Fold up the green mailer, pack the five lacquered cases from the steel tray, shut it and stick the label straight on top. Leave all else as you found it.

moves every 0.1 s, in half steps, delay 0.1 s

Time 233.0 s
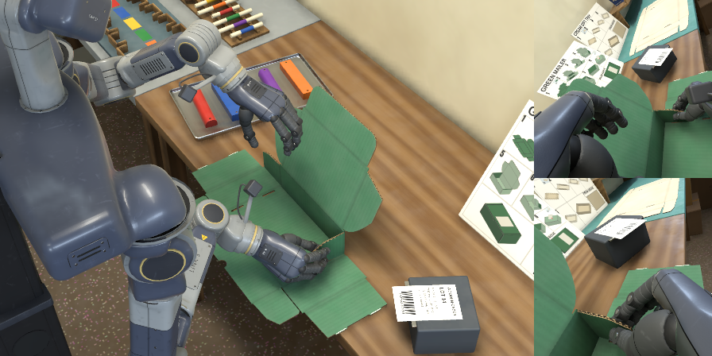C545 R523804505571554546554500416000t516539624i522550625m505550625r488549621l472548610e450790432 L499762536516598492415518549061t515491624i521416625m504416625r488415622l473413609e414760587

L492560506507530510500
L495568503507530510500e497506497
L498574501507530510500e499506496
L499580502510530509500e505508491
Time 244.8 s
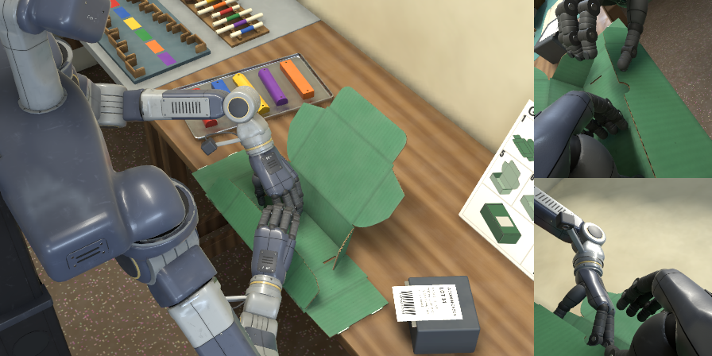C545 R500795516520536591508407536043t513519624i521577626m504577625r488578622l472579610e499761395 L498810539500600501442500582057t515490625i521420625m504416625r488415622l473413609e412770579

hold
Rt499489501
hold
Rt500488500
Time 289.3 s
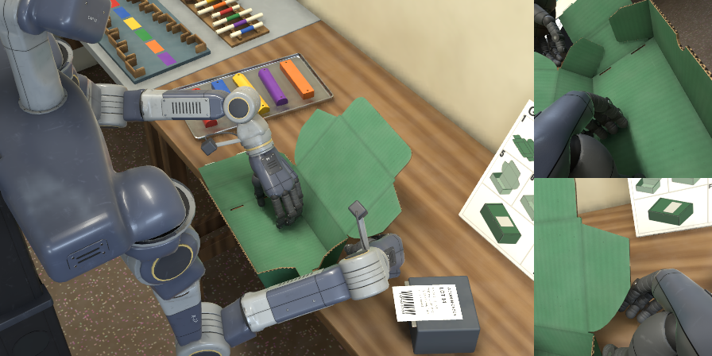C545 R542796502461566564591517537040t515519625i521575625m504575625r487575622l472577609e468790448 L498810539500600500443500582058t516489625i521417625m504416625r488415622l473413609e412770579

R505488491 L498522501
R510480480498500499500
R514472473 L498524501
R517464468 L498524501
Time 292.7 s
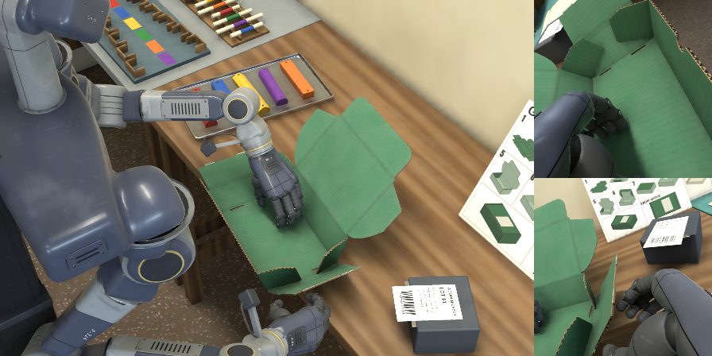C545 R509794468489552584599500513040t515519625i521575625m504575625r487575622l472577609e412774427 L498810538500600501442500582058t515490624i521418625m504417625r488415622l473413609e412770578

R498502506
R497502510
R494502515e490490491
R491504518e486486484
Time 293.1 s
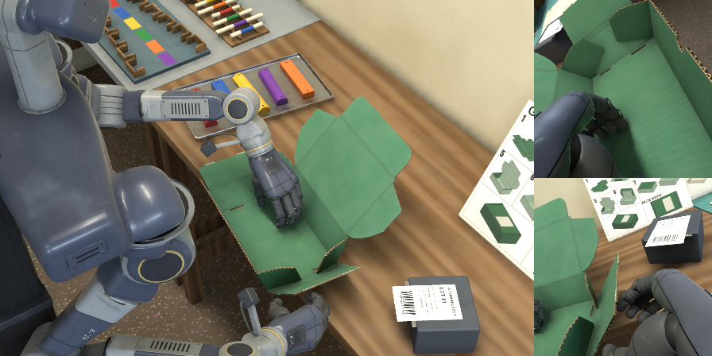C545 R508795469489552584599500513040t515519625i521575625m504575625r487575622l472577609e412773427 L498810538500600501442500582058t515490624i521418625m504417625r488415622l473413609e412770578

R488506521e486484482
R487506523e486482482
R487506525e487484486
R487506525
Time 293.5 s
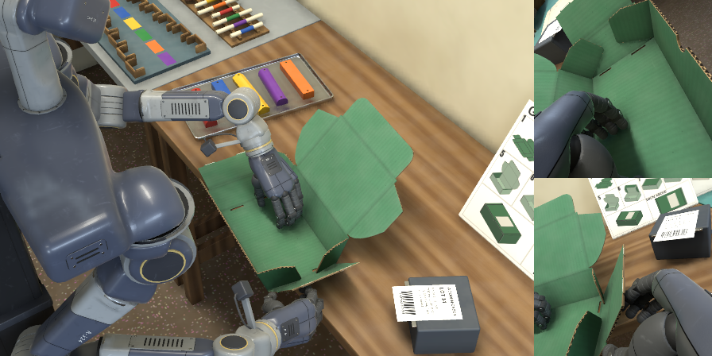C545 R506796473489553584599500513040t515519625i521575625m504575625r487575622l472577609e409770423 L498810538500600501442500582058t515490624i521418625m504417625r488415622l473413609e412770578

R487506523
R487508523i500499501
R488510521
R486510521
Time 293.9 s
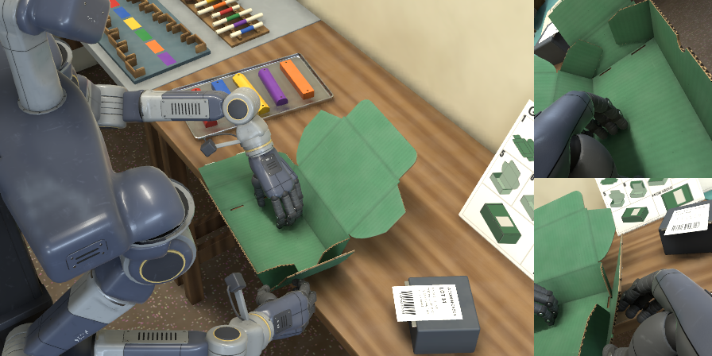C545 R502797479489553584599500513040t515519625i521575626m504575625r487575622l472577609e406767423 L498810538500600501442500582058t515490624i521418625m504417625r488415622l473413609e412770578

R484510520i500499500
R484512520
R484512520i500499499
R482510520
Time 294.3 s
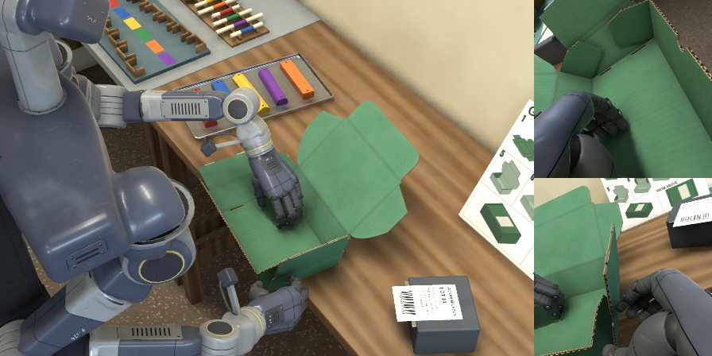C545 R499799483489552584599500513040t515519625i521574626m504575625r487575622l472577609e404765422 L498810538500600501442500582058t515490624i521418625m504417625r488415622l473413609e412770578

R484508518
R487506515
R490504514i501499500
R493504510
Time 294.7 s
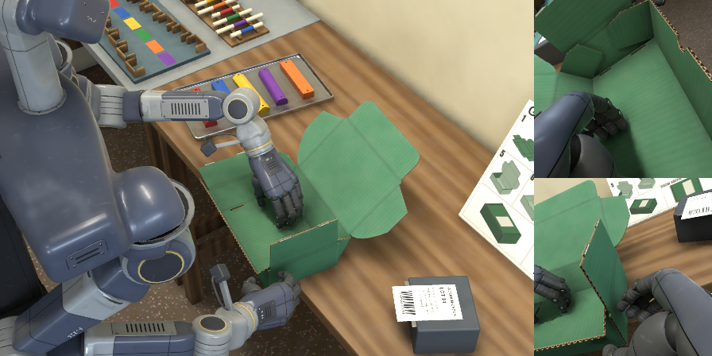C545 R496801486489552584599500513041t515519625i521575625m504575625r487575622l472577609e402762422 L498810538500600501442500582058t515490624i521418625m504417625r488415622l473413609e412770578

R496502507
Ri500498500
Ri500497500
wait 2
R501502504i500496500
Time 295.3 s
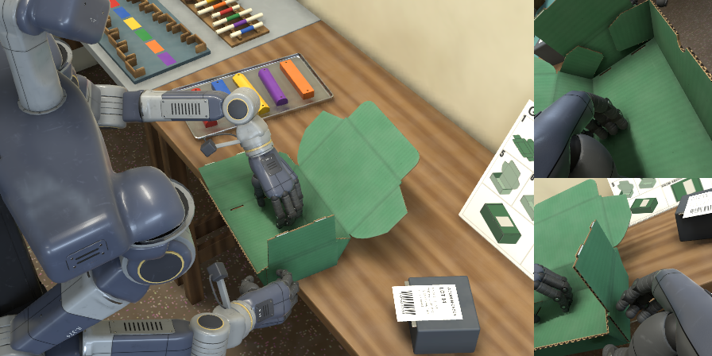C545 R495801487489552584599499513041t515519625i521576626m504575625r487575622l472577609e401761422 L498810538500600501442500582058t515491624i521418625m504417625r488415622l473413609e412770578

R504502507498500501500
R508502508
R509502511499502502500i500498499e511508491
R511502512e512508489
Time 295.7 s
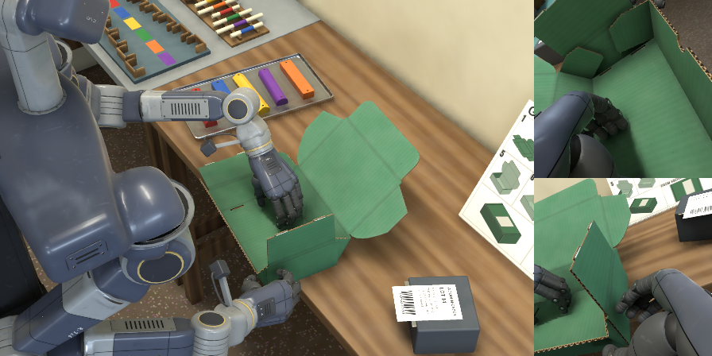C545 R496801488490553584599500512039t515519625i521571625m504575625r487575622l472577609e402762423 L498810538500600501442500582058t515491624i521418625m504417625r488415622l473413609e412770578

R513500512499502502500e511512499
R515500513i500503501
R515500513499502502500i500503501
R513500512501502502500t500503500i501504501
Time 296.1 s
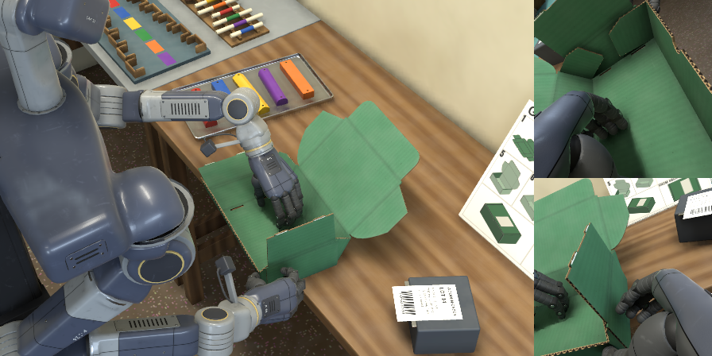C545 R499801489491553584599501510041t515517625i521571625m504575625r487575622l472577609e404764422 L498810538500600501442500582058t515491624i520418625m504417625r488415622l473413609e412770578

R513500512502502501500
R511500512500502500500t500505499i501504501
R507500510
R506500510t501506499i501503501
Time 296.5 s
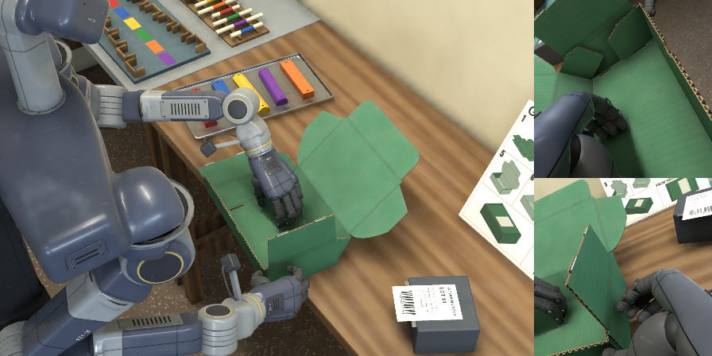C545 R501801490492553584600502508043t514516625i521574625m504575625r487575622l472577609e405766423 L498810538500600501442500582058t515491624i520418625m504417625r488415622l473413609e412770578

Rt501507500
R506502508500496500500t501507500
R507500506500488500500t501507499
R507500504500482500500t501508499
